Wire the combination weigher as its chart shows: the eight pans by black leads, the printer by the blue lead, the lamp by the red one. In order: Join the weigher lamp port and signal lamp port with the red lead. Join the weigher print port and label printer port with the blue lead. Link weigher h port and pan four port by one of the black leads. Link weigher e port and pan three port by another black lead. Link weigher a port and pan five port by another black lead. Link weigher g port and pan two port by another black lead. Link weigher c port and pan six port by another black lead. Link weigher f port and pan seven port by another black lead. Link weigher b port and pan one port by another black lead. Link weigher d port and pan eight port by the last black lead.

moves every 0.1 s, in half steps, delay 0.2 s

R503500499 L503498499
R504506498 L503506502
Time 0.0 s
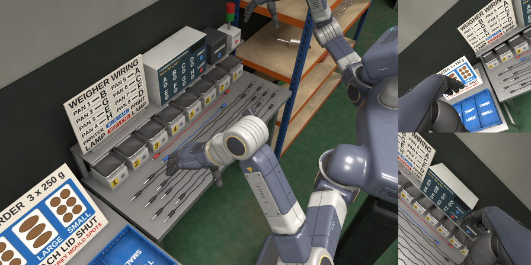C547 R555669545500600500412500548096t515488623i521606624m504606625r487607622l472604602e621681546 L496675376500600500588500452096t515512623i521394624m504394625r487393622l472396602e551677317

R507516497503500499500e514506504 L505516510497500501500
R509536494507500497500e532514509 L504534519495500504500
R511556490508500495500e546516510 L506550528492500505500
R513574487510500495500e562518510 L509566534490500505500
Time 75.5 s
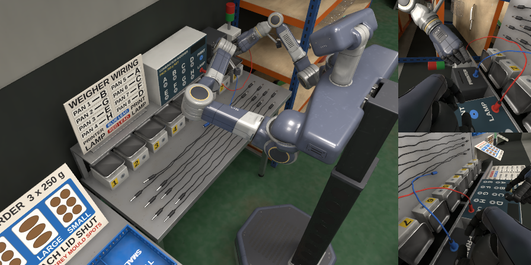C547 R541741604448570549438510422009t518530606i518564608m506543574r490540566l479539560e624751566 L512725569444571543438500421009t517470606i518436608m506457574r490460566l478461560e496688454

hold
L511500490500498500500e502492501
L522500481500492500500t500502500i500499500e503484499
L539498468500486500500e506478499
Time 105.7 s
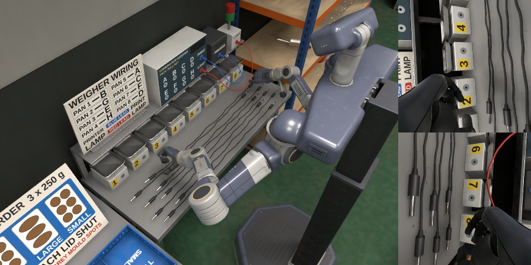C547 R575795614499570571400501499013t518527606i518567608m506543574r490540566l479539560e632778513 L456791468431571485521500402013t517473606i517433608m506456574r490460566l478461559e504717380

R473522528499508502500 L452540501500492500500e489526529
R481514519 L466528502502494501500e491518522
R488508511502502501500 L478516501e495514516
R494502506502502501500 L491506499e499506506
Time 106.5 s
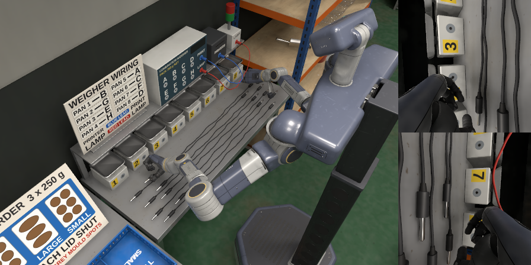C547 R567802623504570571400500506013t518527606i518567608m506543574r490540566l479539560e632777524 L442803469433571480529500404013t517473606i517433608m506456574r490460566l478461559e501726388

hold
R502500501 L502498501
R503500502 L501498503
hold
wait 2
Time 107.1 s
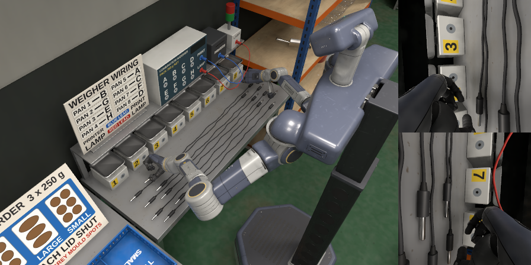C547 R567802623504570571400500506013t518527606i518567608m506543574r490540566l479539560e632777524 L442803469433571480529500404013t517473606i517433608m506456574r490460566l478461559e501726389

R502506504 L507506500
R505516508 L512516500
R503524507 L509524501
R502528504500504500500i500499500 L504526505500496500500
R499522502500512500500 L498520511500488500500
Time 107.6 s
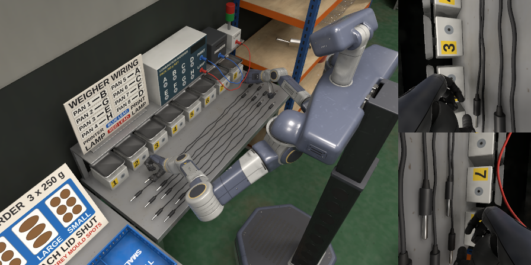C547 R567804624504570571400500505013t518527606i518567608m506543574r490540566l479539560e632777524 L443805469433571480529500404013t517473606i517433608m506456574r490460566l478461559e501728389

R497512501500520500500 L492512514500480500500
R497506498500526500500t500501500 L488506516499474502500t500497499i500503499r500500499
R497502498500528500500 L488502519499472502500t500498500i500501500r500499500
R497502501502526501500t500503499i500497499m500500499r500500499l500500499 L490502515500474500500t500497499i500503499r500500499
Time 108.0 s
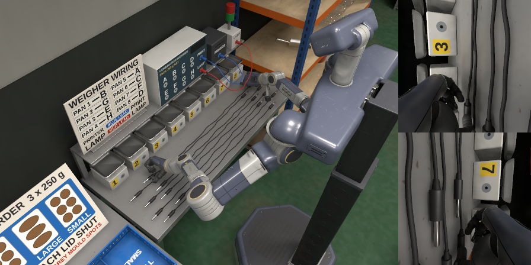C547 R567809625510571570401500514013t518527606i518566608m506543574r490540566l479539560e631777524 L442809471435571474537500407013t517473606i517433608m506456574r490460566l478461559e501734393

R500504500502522501500t499500500i500499500m499500500r501500500l500501500 L492504509500480500500t500495499i501505498m500500497r500500497l501500497e493512538
R501506498500512500500t500502499i500497499m500500499r500500499l500500499 L496506502500488500500t500494498i501507497r500500497e495506523
R501506498t500500501i500500501m500500501r500500501l500500501 L500506500t500501501i500498501m500500501r500500501l500500501
R503504499 Lt500504502i499496503m500500502l500500502
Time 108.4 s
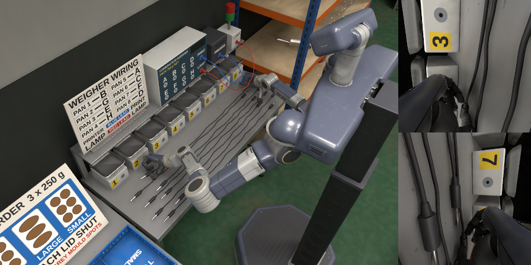C547 R567810625523570567406500533010t518529606i518565607m506543574r490540566l479539559e628777523 L440811474441571462554500416008t517470605i518436606m506456573r490460565l478461559e500738402

Ri500501501 Lt501506503i499494504
Rt500503500i500496500 L503504499500500500500t501499502i500501503m500500501
Rt500504500i500495500 Lt501497501i500503502
Lt501496500i500504501
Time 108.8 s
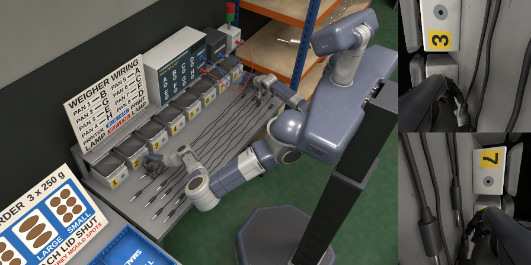C547 R567810624524570567406499534010t517530606i518565608m506543574r490540566l478539560e628777523 L440811474442571461556500417008t517470606i518437606m506456573r490460566l479461559e500738404

Rt501503500i501495500 Lt501496500i501505500
Ri501495500 Li501505500
R502498497t501500499i501498499r500500499l501500499 L503500495
R503490495t501506496i501493496m500500497r500500497l501500497 L505490496t501497498i501504498m500500499r500500499
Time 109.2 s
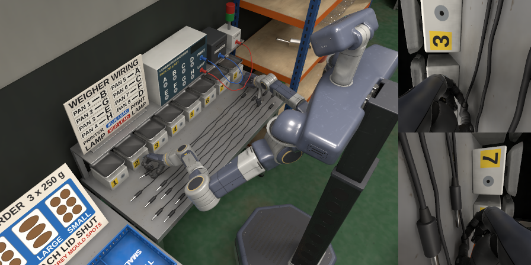C547 R567810625524570567406499534004t517533606i518561608m506543574r490540566l478539560e628777523 L440810474441571461556500417004t517467606i518439608m506456574r490460566l479461559e500738404

R503476492t501512493i502489493 L507478497t502491494i502509494m500500497r500500497l500500498
R505464492t501509495i501492495m500500497r500500497l501500497 L510466499t501490494i501509494l501500497
R505468492t500505497i500496498m500500497r500500497l501500497 L508468498t500495497i500505497m500500497r500500497
R504478493m500500497r500500497 L506478499m500500497r500500497l501499498
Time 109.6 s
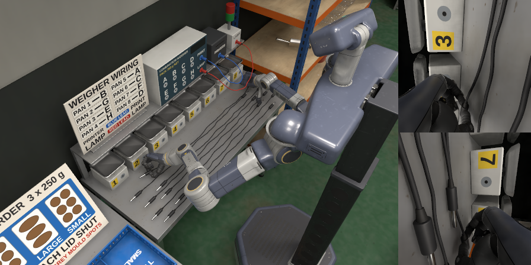C547 R567808624524570567406500534003t518533606i518559607m506543572r490540564l479539558e628777522 L440808474442571460556500417002t518466606i519441607m506456573r490460565l479461559e499737402

R502488497i501496498m500500497r500500497l500500498 L503490499m500500497r500500497l501500498
Rm500500497r500500497l500500498 Lm500500497r500500497l500500498
Rt500506497i501493498m500500497l500500498
L503498499m500500497r500499497l500500498
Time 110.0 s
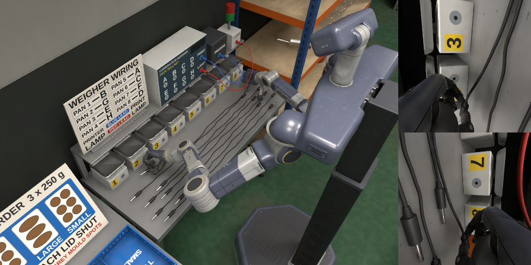C547 R567803622524570567406500534003t518534606i518559607m506543569r490540561l479539555e628777522 L442804474442571461556500417002t518466606i518441607m506456569r490460561l479460555e499735401

Rm500500497r500501498l500501498
Lm500500497l500499498
L503498499
R505496489500498500500m500501498r499501499l500501499 L508496498500504500500m500499498r499499499
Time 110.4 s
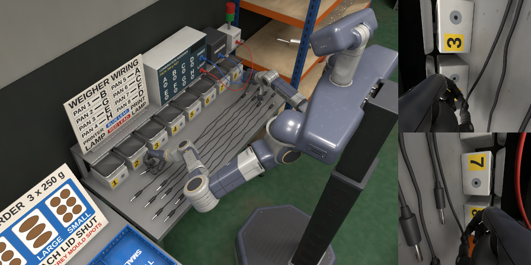C547 R567803623524570567406500534003t517534606i518559608m506544565r490540558l479540553e628777522 L442804474442571461556500417002t518466606i518441607m506456565r491459558l479460553e499735401

R509488478500492500500 L518492497500508500500e500490488
R515480457499484502500 L535486493500512500500r499499499l500499499e503486476
R522474443499478502500m500501500r500502499l500501500 L551484490500518500500e509486463
R527468430500474500500t501507496 L563480485500522500500e515484453
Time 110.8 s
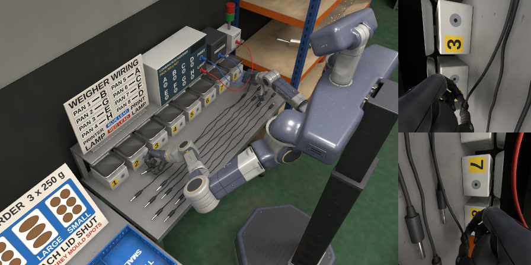C547 R568802620522570567405500531003t517534606i518559608m506544563r490541557l478541551e629778520 L443803474441571462553500415003t518466606i518441607m506455563r490458557l478460552e499734399

R531462420498470499500t502509496i502492496 L569478484500526500500e518478448
R527458415498468499500t502511495i502490495 L571476485500528500500t500493496i501506497r500499500e517474450
R519458417500468500500t502512494i502489494 L570478490500526500500t501492496i502508496e516474456
R504460422500468500500t501514492i502486492 L565480498500526500500t501490495i502509495
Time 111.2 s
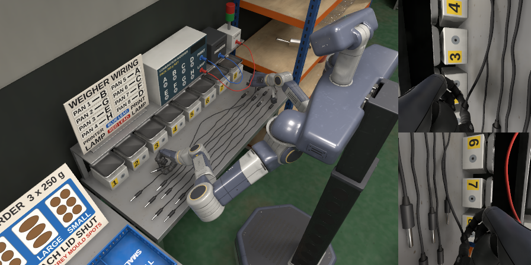C547 R573795605509571570401500513003t517534606i518558608m506545563r490543556l478542551e630778505 L456799472435571473539500408003t518466606i518441607m506455563r490458556l478459551e502731389

R487458426498470499500t502516491i503485491 L560484509500528500500t501489494i502510494
R469458429498470499500 L551490525500528500500t501490495i501509495r500499499
R458458431498470499500 L543494537499526497500t500495497i500505497
R453458433498470499500 L539498543499526497500
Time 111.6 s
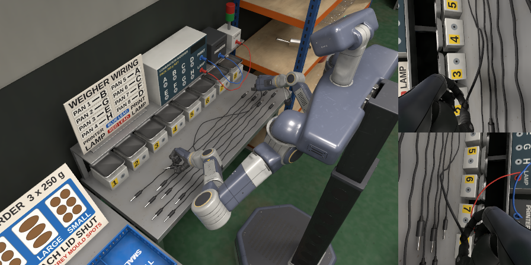C547 R573786588492571570401500489003t517534606i520558608m506545563r490543556l478542551e629777493 L470795472430571487518500402003t518466606i519441607m506455563r490457556l478459551e506726381

R452456434498470499500 L535500546500528500500i501505498
R451456431498470499500 L534500547500528500500
R451456431498472499500t501514492i503487492 L534500547500528500500e476488530
R453456433499472502500t501513493i502488493 L534498547500528500500t501493497i501507497e477488533
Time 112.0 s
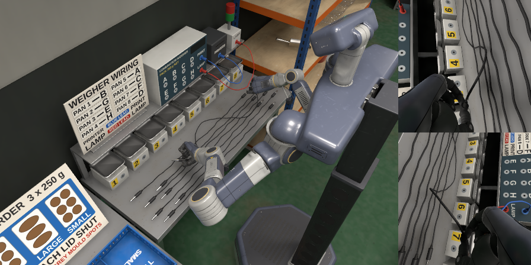C547 R562776573477571566406500466003t518534607i518558608m506545563r490543556l478542551e631778495 L478794481430571501498500400003t517466606i518441607m506455563r490457556l478459551e503724384

R454454434499470502500t501511494i502489494 L534500547500526500500e479492534
R453454435498470499500t501510495i502491495 L533500549501526498500e479492537
R452454437498470499500t500508496i501492496l500500499 L535500550501528498500e478488538
R451456443499472502500i501493496 L535498550502528501500e480490539
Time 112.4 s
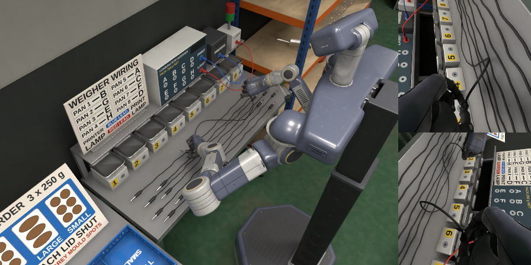C547 R550766557463571559416500447003t518534607i518558608m506545563r490543556l478542551e631779506 L486794493432571516477499403003t517466606i518441608m506455563r490457556l478459551e498722391

R448462451499472502500e472482593 L533500549502528501500
R443470471497476501500t501509495i502491495l501500500e465474594 L528502550500526500500
R437478496497480501500t501511494i502490494e460468583 L520506550500524500500
R428486521499484502500t501513493i502488493 L510512556501524498500
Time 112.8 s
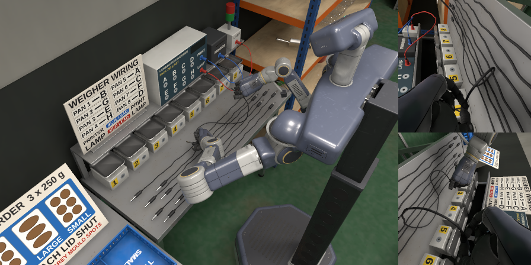C547 R538757544451572550429501429003t517534607i518558608m506545563r490543556l478542550e626776526 L493795504437571530457500410003t517466606i518441608m506455563r490457556l478459551e494720400

R424492538501486503500t501514492i502487492 L499516558501522498500
R425494548499488502500t502515491i503486491 L488518561500518500500
R429496553499490502500t502516491i502485491 L480520558500514500500t501491496i502508496
R435502551501492503500 L477516552500510500500t501492496
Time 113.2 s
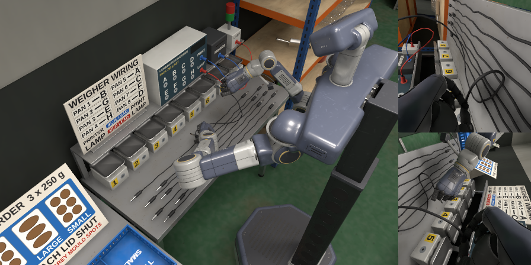C547 R522754547445572542439500421003t517534607i519558608m506545563r490543556l478542550e617769542 L495797517444572541442500419003t517466606i518441608m506455563r490457556l478459551e490719412

R443506547502494501500 L476512542500508500500t501491495i502509495
R452506539502496501500 L476508530t501492496i501508496
R464506532501498503500 L478506519502502501500t501493497i500507497
R477504521 L485502512
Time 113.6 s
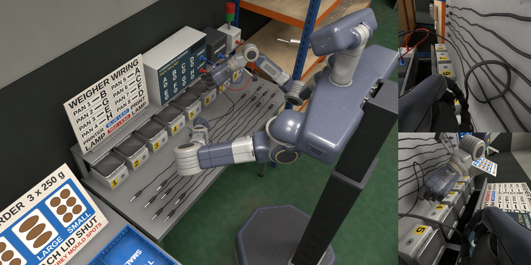C547 R507754558443573538444500417003t515534606i519558609m506545563r490543556l478542550e608761551 L490801529447572545435500424002t517466606i519442608m506455563r490457556l478459551e489720424

R488502511t504513493i502486491 L491500506
R495500504t504509496i501490494 L496500502
Rt504507496i501492495
R501498498
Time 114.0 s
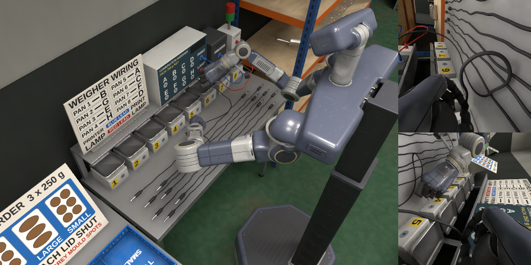C547 R501755563442572538445500416003t515534606i519558609m506545563r490543556l478542550e605758553 L486802533447571546434500425003t517466606i518442608m506455563r490457556l478459551e490721427

Rt501508496i501493496
hold
hold
hold
